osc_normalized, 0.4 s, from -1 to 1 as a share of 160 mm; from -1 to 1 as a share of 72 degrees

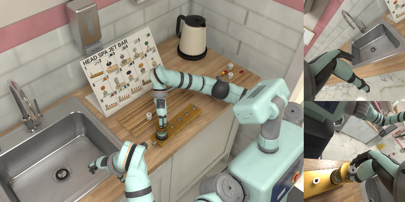R 475 118 125, -1 -1 -100, -72 70 0, 23, tips 12 21 105, 20 56 105, 5 57 105. L 356 478 272, 0 1 -100, -91 -42 -1, 81, tips 13 10 103, 18 -89 104, 3 -90 105. Base. Camera -89 690 1118, 50 -46 -73, -68 -73 -1

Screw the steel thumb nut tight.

[0.001, 0.005, -0.002, 0.000, 0.001, -0.158, 0.84, 0.006, 0.073, -0.012, -0.006, -0.001, 0.000, 0.000, 0.004, -0.003, -0.001, 0.002, 0.000, 0.000, 0.000, 0.000, -1.00, 0.000, 0.000, 0.000, 0.000, 0.000, 0.000, 0.000, 0.000, 0.000, 0.000, 0.000, 0.000]
